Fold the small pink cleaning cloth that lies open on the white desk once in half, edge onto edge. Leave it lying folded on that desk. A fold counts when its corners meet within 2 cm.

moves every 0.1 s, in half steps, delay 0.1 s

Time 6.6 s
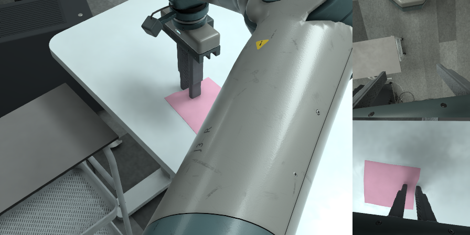C549 R505654400503600497445504584021e531557326 L346606330500600500424500435128e343571251

R503508494519500512500
R504506493527500518497
R506504494531500522500
R503504494533500524497
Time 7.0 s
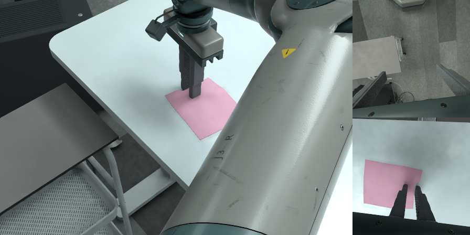C549 R506654400496600506445493583017e543560320 L346606330500600500424500435128e343571251

R501506496534500522500
R500506497531500519497
R499508499526500517500
R499510499517500511497
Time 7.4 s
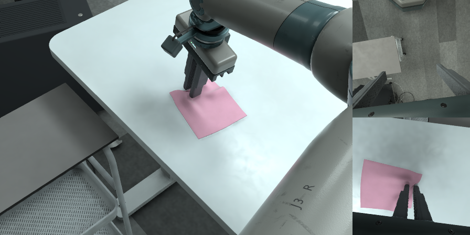C549 R506653399485596523447472580012e557575309 L346606330500600500424500435128e343571251

hold
R500512497506500503497
hold
hold
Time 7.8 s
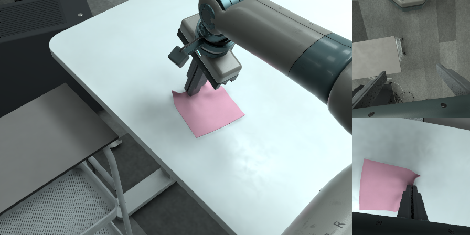C549 R506653400481594529448466578002e560580306 L346606330500600500424500435128e343571251

R501510496500500500500
R501504496
R501498496
R503490491
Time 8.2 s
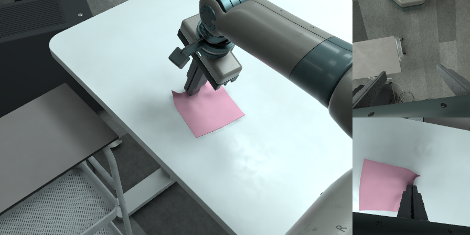C549 R506653400481594529448466578002e560581306 L346606330500600500424500435128e343571251

R504480490
R507468484
R510458481
R515454473
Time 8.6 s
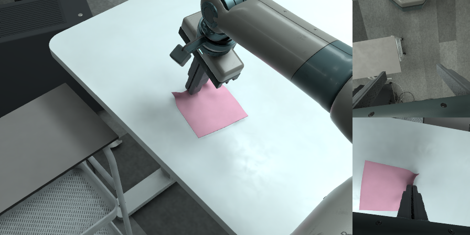C549 R507650398481594529448466578002e561584304 L346606330500600500424500435128e343571251

R521456464
R528462454
R530468449
R535478444
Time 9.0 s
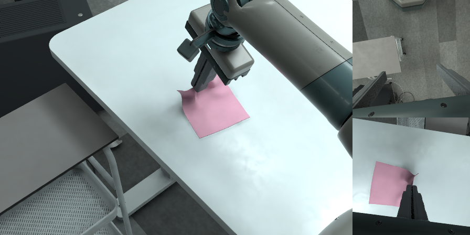C549 R510644392481594529448465578002e564593299 L346606330500600500424500435128e343571251

R536486443e518548459
R535496447
R530500454
R519502469
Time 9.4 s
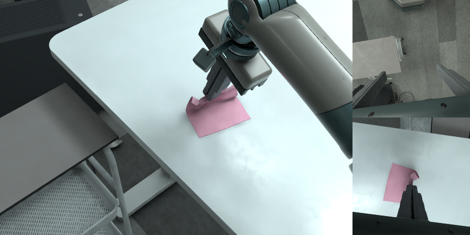C549 R516643384481594529448465578002e567601292 L346606330500600500424500435128e343571251

hold
hold
hold
hold
